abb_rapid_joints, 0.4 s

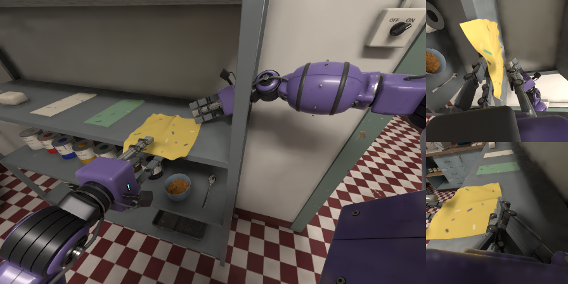R joints 65 98 -34 105 -40 27 -32, 684 -237 958, 58 69 -44, 62 -72 -31, 0. L joints 54 38 -22 137 -161 54 -65, 588 -45 941, 74 -64 -17, 13 -12 98, 38. Torso joints 294. Camera 213 -41 1231, 68 -38 -62, -48 -87 0
T_ROB_R: MoveAbsJ [64.5,98.3,-34.0,104.9,-40.1,27.2,-31.9], vmax, fine, tool0;
T_ROB_R: g_MoveTo 0.0;
T_ROB_L: MoveAbsJ [54.3,37.6,-21.9,136.6,-160.8,54.3,-64.7], vmax, fine, tool0;
T_ROB_L: g_MoveTo 38.4;
Set_torso [294.2];

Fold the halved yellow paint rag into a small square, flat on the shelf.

T_ROB_R: MoveAbsJ [64.6,98.3,-34.1,104.9,-40.2,27.2,-31.9], vmax, fine, tool0;
T_ROB_L: MoveAbsJ [54.2,37.6,-21.9,136.5,-160.8,54.1,-64.7], vmax, fine, tool0;
T_ROB_L: g_MoveTo 35.4;
